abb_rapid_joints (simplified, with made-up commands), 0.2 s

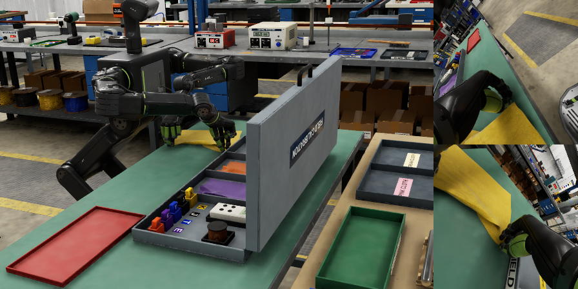R joints 96 55 -103 98 -58 50 118, 484 -168 18, 17 6 -98, 0 100 6, 3, tips 15 38 124, 24 57 126, 6 56 125, -10 40 66, -21 39 59. L joints 88 1 -92 110 72 -55 22, 276 -182 19, 3 0 -100, 0 100 0, 0, tips 16 -42 123, 24 -56 125, 7 -56 125, -10 -40 66, -21 -39 59. Torso joints 295. Base. Camera 1286 -1773 679, -43 84 -34, 90 44 -5
T_ROB_R: MoveAbsJ [96.0,54.5,-102.8,98.5,-58.3,49.7,117.5], v10, fine, tool0;
T_ROB_R: g_MoveTo 3.3;
T_ROB_R: Set_thumb [15.0,37.9,124.5];
T_ROB_R: Set_index [23.7,56.6,126.2];
T_ROB_R: Set_middle [6.2,55.8,125.1];
T_ROB_R: Set_ring [-9.9,40.1,65.6];
T_ROB_R: Set_little [-21.5,39.3,59.4];
T_ROB_L: MoveAbsJ [87.8,1.4,-91.5,109.8,72.3,-55.1,22.5], v10, fine, tool0;
T_ROB_L: g_MoveTo 0.0;
T_ROB_L: Set_thumb [16.4,-42.2,122.9];
T_ROB_L: Set_index [23.7,-55.7,125.5];
T_ROB_L: Set_middle [6.5,-56.1,125.3];
T_ROB_L: Set_ring [-10.1,-40.1,65.8];
T_ROB_L: Set_little [-21.3,-39.0,59.4];
Set_torso [295.0];
Set_base [0.0,0.0,0.0];

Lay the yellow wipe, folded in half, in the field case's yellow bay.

T_ROB_R: MoveAbsJ [97.6,54.4,-102.4,99.0,-58.4,50.8,119.1], v80, fine, tool0;
T_ROB_R: g_MoveTo 7.8;
T_ROB_R: Set_thumb [15.0,32.9,124.5];
T_ROB_R: Set_index [23.7,58.6,125.2];
T_ROB_R: Set_middle [6.2,60.8,125.1];
T_ROB_R: Set_little [-21.4,39.4,59.6];
T_ROB_L: MoveAbsJ [89.2,2.2,-89.9,110.6,74.2,-56.1,22.2], v80, fine, tool0;
T_ROB_L: g_MoveTo 9.3;
T_ROB_L: Set_thumb [15.4,-32.2,123.9];
T_ROB_L: Set_index [23.7,-61.7,125.5];
T_ROB_L: Set_middle [6.5,-62.1,125.3];
T_ROB_L: Set_ring [-10.3,-39.8,65.9];
T_ROB_L: Set_little [-20.9,-39.2,59.1];
